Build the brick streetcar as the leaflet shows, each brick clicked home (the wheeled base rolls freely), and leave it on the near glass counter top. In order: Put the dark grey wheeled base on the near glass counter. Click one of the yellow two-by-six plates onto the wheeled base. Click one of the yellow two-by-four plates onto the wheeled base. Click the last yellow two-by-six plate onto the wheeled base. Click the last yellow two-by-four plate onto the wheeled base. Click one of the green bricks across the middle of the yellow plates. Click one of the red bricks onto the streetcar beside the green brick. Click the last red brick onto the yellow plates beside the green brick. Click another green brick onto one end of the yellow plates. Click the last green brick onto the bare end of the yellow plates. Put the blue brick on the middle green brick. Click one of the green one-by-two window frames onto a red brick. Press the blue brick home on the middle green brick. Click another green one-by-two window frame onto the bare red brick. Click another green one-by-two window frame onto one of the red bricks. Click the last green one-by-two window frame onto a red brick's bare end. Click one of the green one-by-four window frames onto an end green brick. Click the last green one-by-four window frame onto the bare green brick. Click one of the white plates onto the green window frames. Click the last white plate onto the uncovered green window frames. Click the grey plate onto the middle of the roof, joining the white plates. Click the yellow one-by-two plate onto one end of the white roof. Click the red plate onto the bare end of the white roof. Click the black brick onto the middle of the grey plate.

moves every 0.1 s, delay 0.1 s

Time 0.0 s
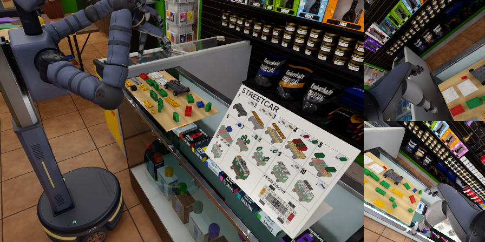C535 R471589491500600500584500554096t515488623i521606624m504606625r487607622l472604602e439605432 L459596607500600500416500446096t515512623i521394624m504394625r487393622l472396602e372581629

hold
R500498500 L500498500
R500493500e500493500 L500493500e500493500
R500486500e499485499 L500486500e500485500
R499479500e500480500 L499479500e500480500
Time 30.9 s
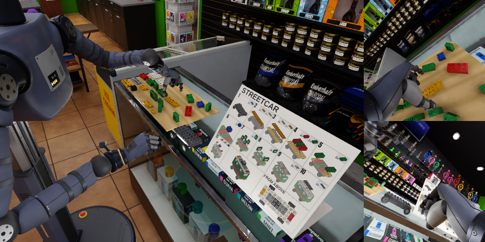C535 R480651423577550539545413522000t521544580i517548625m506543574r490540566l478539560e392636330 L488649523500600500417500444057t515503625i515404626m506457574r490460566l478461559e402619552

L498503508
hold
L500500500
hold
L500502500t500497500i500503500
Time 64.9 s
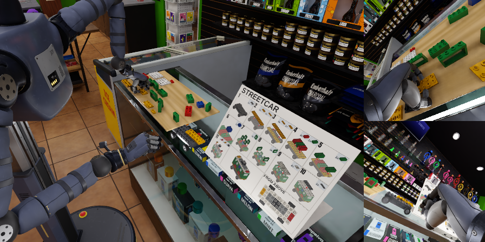C535 R480651423577550539545413522000t521544580i517548625m506543574r490540566l478539560e391636330 L444669557502600501418502443015t517476606i517433607m506457574r490460567l478461560e423544558

L500500500m500500497r500500497
L500498500m500500497r500500497l501500497
L500493500t501498499m500500497r500500497
L501488500i501503499m500500497l500500498
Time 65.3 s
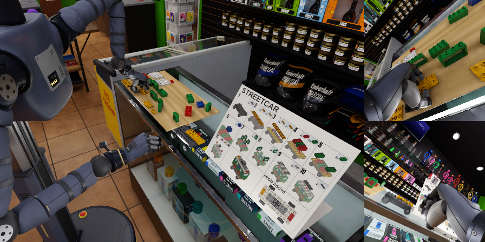C535 R480651423577550539545413522000t521544580i517548625m506543574r490540566l478539560e391636330 L444668557501600501418502443015t517475606i517434608m506456572r490460564l479461558e423544558

L501479500t500498499r500499498l500499498
L500468500e498466485
L499469500e497468485
L499484500e498483492
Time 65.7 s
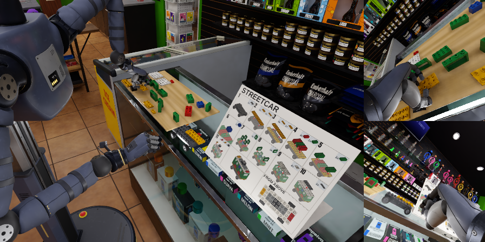C535 R480651423577550539545413522000t521544580i517548625m506543574r490540566l478539560e391636330 L445660557502600501418502443015t517475606i518434608m506456569r490459561l479460555e422534554

L500496500e500496498
hold
hold
hold
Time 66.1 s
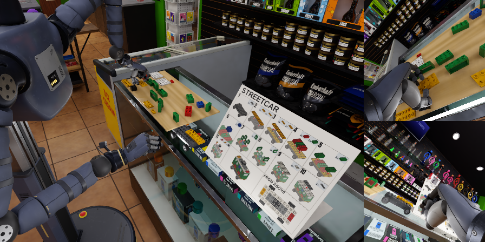C535 R480651423577550539545413522000t521544580i517548625m506543574r490540566l478539560e391636330 L444655557501600501418502443015t517475607i518433608m506456569r490459561l479460555e422530552

L500497499500506500500
L500494499500512500500
L500494500499516500500
L500496501499517500500
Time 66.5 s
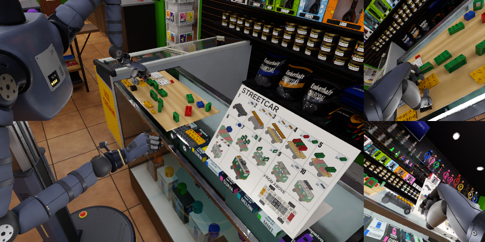C535 R480651423577550539545413522000t521544580i517548625m506543574r490540566l478539560e391636330 L445654557501600501413502450015t517475607i518433608m506456569r490459561l479460555e420529552

L500497501500517500500
L500498500500518500500
L500498499500518500500
L500497499500518500500
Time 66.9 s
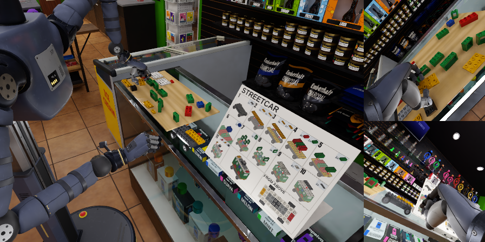C535 R480651423577550539545413522000t521544580i517548625m506543574r490540566l478539560e391636330 L445653557501600500403501474015t517475607i518433609m506456569r490459561l479460555e413527555

L500497500500518500500e485500505
L500498500499518500500
L500498500499518500500
L500498500500518499500e493501503
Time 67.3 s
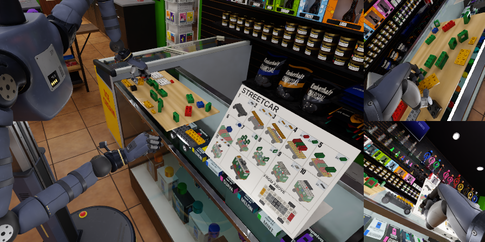C535 R480651423577550539545413522000t521544580i517548625m506543574r490540566l478539560e391636330 L445652557501600500400501501015t517475607i518433609m506456569r490459561l479460555e406527558

L500498500500518499500
L500498500500518500500
L500497500500518500500
L500498499500518500500
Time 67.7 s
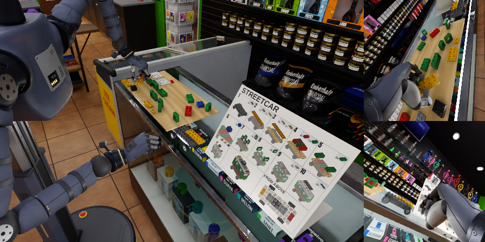C535 R480651423577550539545413522000t521544580i517548625m506543574r490540566l478539560e391636330 L444651557502600499404502527015t517475607i518433609m506456569r490459561l479460555e405527558

L500498499500518500500
L500498500500518501500
L500497500500518501500
L500498499499518500500e517502494
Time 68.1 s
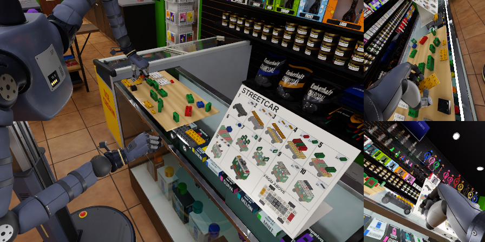C535 R480651423577550539545413522000t521544580i517548625m506543574r490540566l478539560e391636330 L444650557501600499414502552015t517475607i518433609m506456569r490459561l479460555e411527556

L500498500499517500500
L500497500500517500500
L500497500500518500500
L501497498500516500500
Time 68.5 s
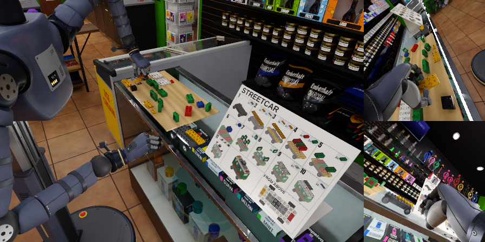C535 R480651423577550539545413522000t521544580i517548625m506543574r490540566l478539560e391636330 L444649557501600499431502572015t517475607i518433609m506456569r490459561l479460555e417528554

L506498490500507500500
L510499483500498500500e494496500
L508499486e491497503
hold
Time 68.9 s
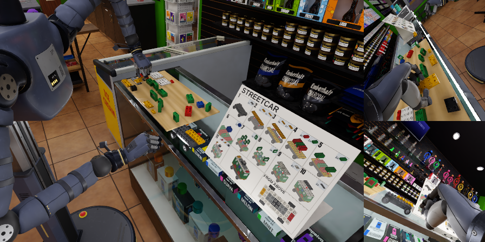C535 R480651423577550539545413522000t521544580i517548625m506543574r490540566l478539560e391636330 L447648553501600499440501580015t517475607i518433609m506456569r490459561l479460555e419528552

hold
hold
hold
hold
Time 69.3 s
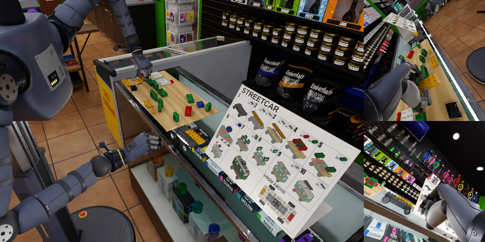C535 R480651423577550539545413522000t521544580i517548625m506543574r490540566l478539560e391636330 L447648552501600499439501579015t517475607i518433609m506456569r490459561l479460555e418528553

L510500484500494500500
L520500469500488500500
L524499462500484500500e492496501
L523499462500483500500e486501507
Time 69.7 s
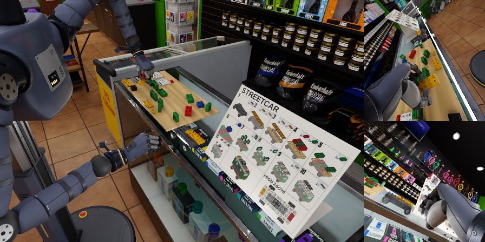C535 R480651423577550539545413522000t521544580i517548625m506543574r490540566l478539560e391636330 L452649546501600499432502574015t517475607i518433609m506456569r490459561l479460555e417527553

L520500468500484500500e479507514
L516500475500486499500e468518524
L513499480500488499500e447539537
L509499483500490500500e433563541
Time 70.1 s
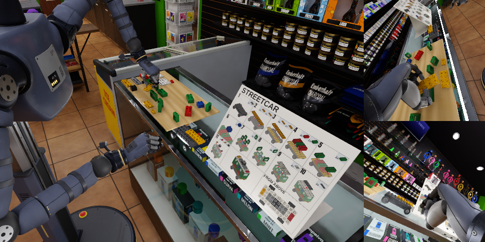C535 R480651423577550539545413522000t521544580i517548625m506543574r490540566l478539560e391636330 L461649532501600499417501556015t517475607i518433609m506456569r490459561l479460555e409530558

L508500483500492500500e443571531
L509501482499493500500e470559516
L511500484500492500500e488543507
L513500482501490500500
